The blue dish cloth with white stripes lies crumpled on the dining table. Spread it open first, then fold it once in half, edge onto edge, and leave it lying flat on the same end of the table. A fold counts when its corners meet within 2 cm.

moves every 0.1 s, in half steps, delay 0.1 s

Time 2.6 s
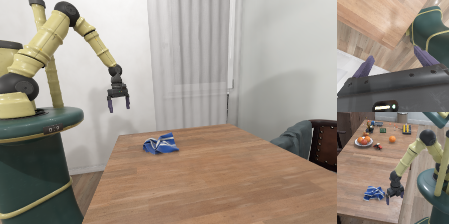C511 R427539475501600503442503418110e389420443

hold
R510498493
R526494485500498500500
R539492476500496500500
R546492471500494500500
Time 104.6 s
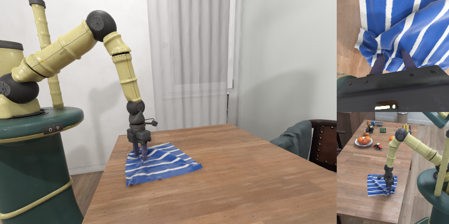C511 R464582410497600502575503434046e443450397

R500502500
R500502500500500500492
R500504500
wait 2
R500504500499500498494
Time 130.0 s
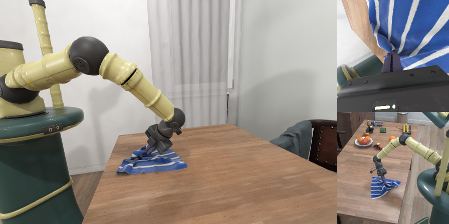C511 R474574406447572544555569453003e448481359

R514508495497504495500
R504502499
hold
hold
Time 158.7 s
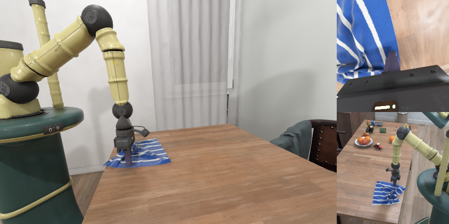C511 R456582394499600502503502400000e442448393

R516502482500494500500
R517502479500494500500
R519502478500494500500
R519502478500494500500
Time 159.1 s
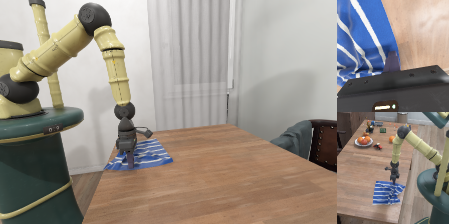C511 R459582390499600503507503400000e442448388

R521502478500494500500
R521502478500494500500
R523502480500492500500
R523502480500492500500
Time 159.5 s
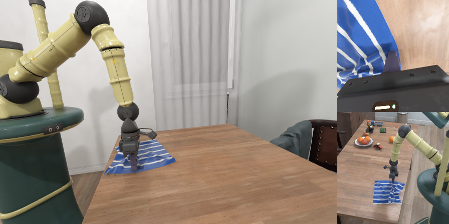C511 R463582386499600503511503401000e442449383

R524502479500494500500
R524502479502494499500
R524502479502492499500
R524502479500490500500
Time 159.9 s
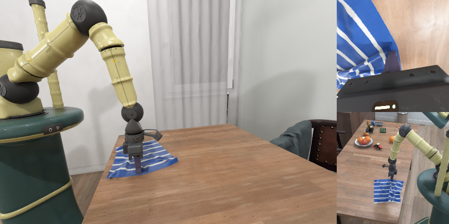C511 R468582381499600503516503401000e442451378

R525502480500490500500
R524502481500492500500
R525502480499492498500
R525502480499490498500
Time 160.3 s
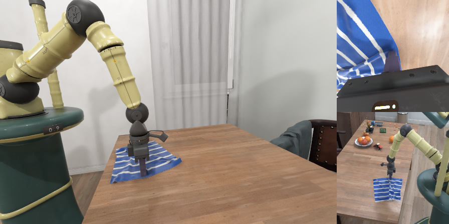C511 R473582376499600503523503403000e442453373

R524502481500490500500
R524502481500492500500
R524502481500492500500
R523502484500492500500
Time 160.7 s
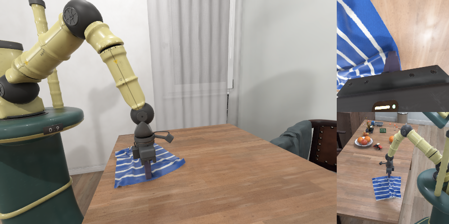C511 R478582372499600503530503405000e442455369

R523502484500492500500
R522502485500492500500
R519502485500494500500
R519502485500494500500
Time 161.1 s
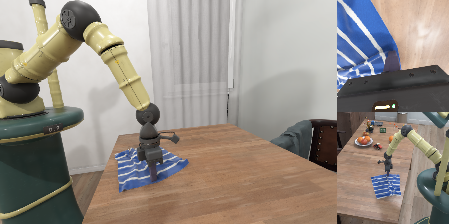C511 R483582368498600503536503407000e442458366

R520502487500492500500
R518502488500494500500
R515502490500494500500
R513502491
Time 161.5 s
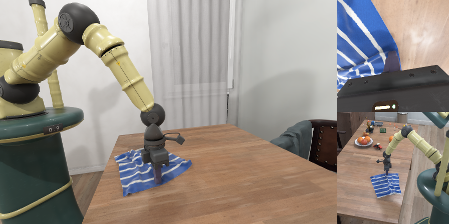C511 R487582365498600503540503408000e442460363

hold
hold
hold
R501484504
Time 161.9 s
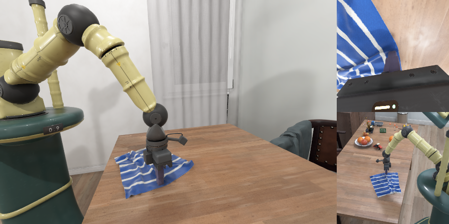C511 R489582364498600503541503409000e443461362

R498466508
R497462514499496498500
R495472521500494500500
R493478529500494500500
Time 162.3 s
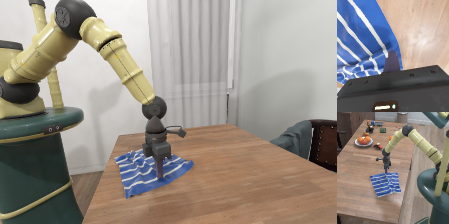C511 R488576366499600502543502410000e441457363

R493478539500494500500
R490478553500492500500
R489480563500490500500
R488482571500490500500
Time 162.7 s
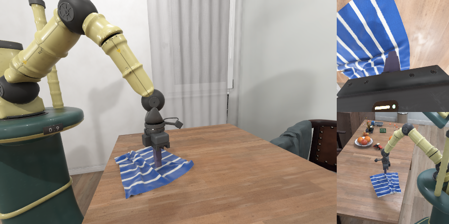C511 R487572376499600502548503412000e440452368

R485484578500492500500
R482488580500490500500
R480490581500490500500
R483494579500492500500
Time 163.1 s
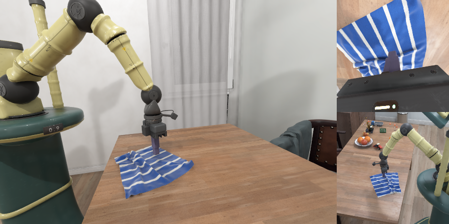C511 R484569393499600502554502416000e440447379

R484498576500492500500
R485502573500492500500
R485504573501492502500
R485506573501492502500
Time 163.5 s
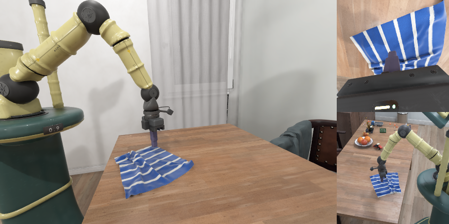C511 R481568408499600501559502419000e440445391

R485508573500492500500
R483510572500492500500
R484512566500492500500
R488514557500494500500
